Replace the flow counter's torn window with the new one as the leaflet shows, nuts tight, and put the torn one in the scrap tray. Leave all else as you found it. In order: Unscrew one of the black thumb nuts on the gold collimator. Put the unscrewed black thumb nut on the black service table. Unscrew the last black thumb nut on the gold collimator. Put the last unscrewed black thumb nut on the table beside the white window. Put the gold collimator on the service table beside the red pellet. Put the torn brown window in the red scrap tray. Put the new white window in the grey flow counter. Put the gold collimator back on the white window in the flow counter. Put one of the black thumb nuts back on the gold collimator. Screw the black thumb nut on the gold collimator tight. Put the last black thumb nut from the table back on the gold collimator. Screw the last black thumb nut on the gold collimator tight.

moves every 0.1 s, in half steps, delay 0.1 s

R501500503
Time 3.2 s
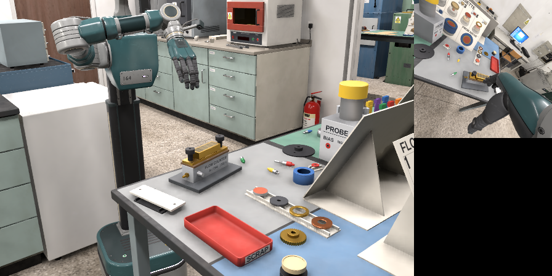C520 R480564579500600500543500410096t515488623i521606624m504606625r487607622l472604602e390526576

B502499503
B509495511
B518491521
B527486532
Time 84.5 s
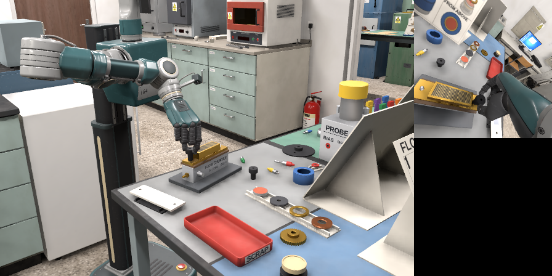C520 R482598516500600500556499417009t509530624i520564626m507544572r490540564l478540558e399531495

Rt500517497i502484495
Rt502517497i499484495
Rt497503500i502497500
Rt496499500i503500500
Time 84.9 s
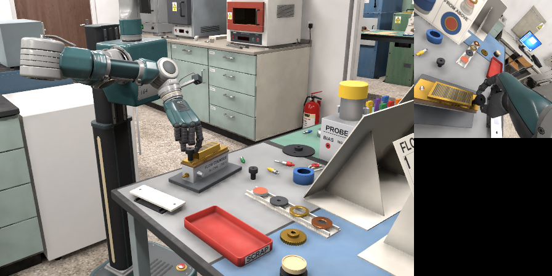C520 R482598516500600500556499417002t502534624i528560625m507544572r490540564l478540558e398531495

Rt496498500i504501500
Rt499496500i501503500
Rt505493500i495506500
Rt512492500i488507500
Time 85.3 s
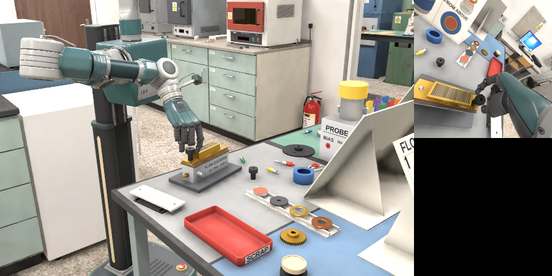C520 R482598516500600500556500417006t499531624i530562625m507544572r490540564l478540558e398531495

Rt515494500i486506500
Rt511499499i490501499
Rt506507499i496493499
Rt502514497i500486497
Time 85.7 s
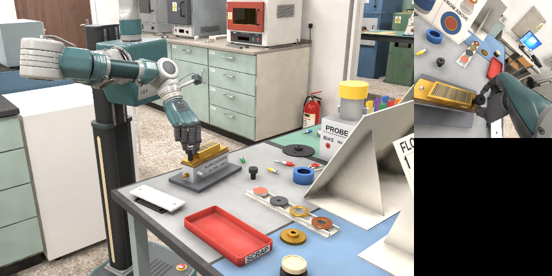C520 R482598516500600500556499417015t515526624i516568625m507544572r490540564l478540558e398531495

Rt501515497i501485497
Rt498514497i502485496
Ri504485496
Rt497514497
Rt498515496i505485495
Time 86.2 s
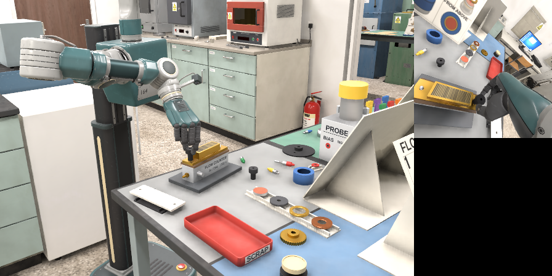C520 R482598516500600500556499417011t513529624i516565625m507544572r490540564l478540558e398531495

Rt498516496i504484495
Rt499517497
Rt500517497i501484495
Rt502517498i500484496
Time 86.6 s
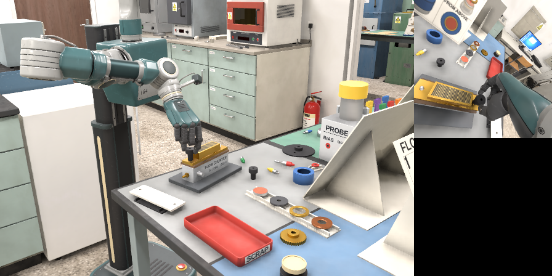C520 R482598516500600500556499417008t507530624i523563625m507544572r490540564l478540558e399531495

hold
Rt497501500i503498500
Rt496498500i504501500
Rt497497500i503503500
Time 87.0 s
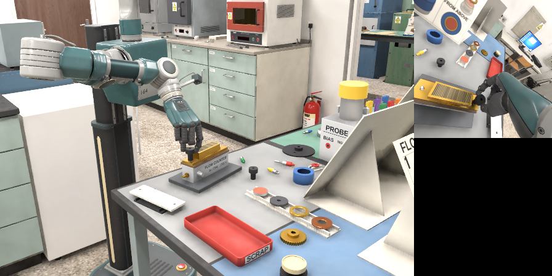C520 R482598517500600500556499417002t501534624i528559626m507544572r490540564l478540558e399531495

Rt503494500i498505500
Rt510492500i491507500
Rt514493500i486507500
Rt512496499i488503499
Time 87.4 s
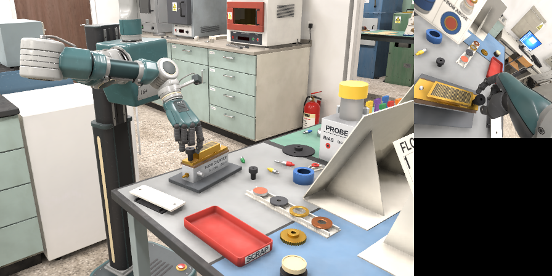C520 R482598516500600500556499417010t503529624i527565626m507544572r490540564l478540558e398531495

Rt507503499i493496499
Rt504511498i499489498
Rt502515497i501485497
Rt499514497i502485496
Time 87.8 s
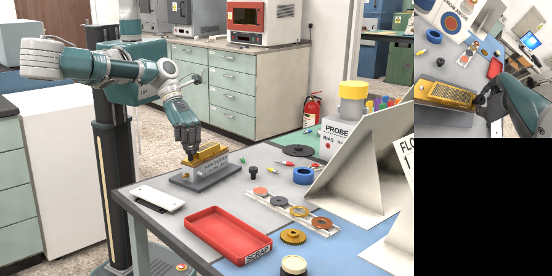C520 R482598516500600500556499417012t515528623i515566625m507544572r490540564l478540558e398531495

Rt498514497
Rt498514497i504485496
Rt498515497
Rt497516496i504484495
Rt498517496i504484495
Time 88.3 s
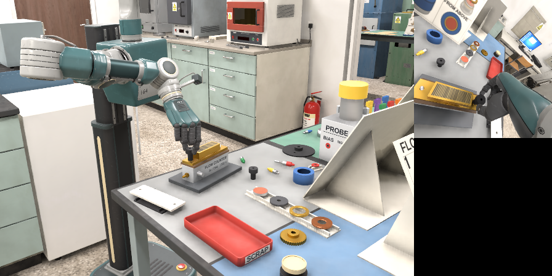C520 R482598516500600500556499417010t512529624i518565626m507544572r490540564l478540558e398531495

Rt498517497i503483495
Rt500517497i501483495
Rt503516497i499484495
Rt498502500i503497500
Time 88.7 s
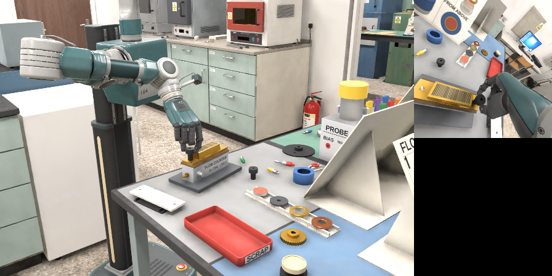C520 R482598516500600500556499417004t503533624i526561625m507544572r490540564l478540558e399531495

Rt497499500i504500500
Rt496498500i503502500
Rt500496500i499504499
Rt507493500i493507500
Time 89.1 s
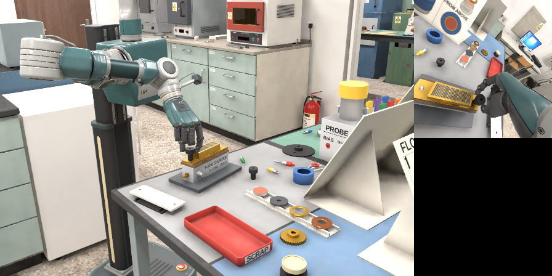C520 R482598516500600500556499417004t499533624i531560625m507544572r490540564l478540558e398531495

Rt513492500i487507500
Rt514494500i487505500
Rt509500500i491499500
Rt505508499i497492499
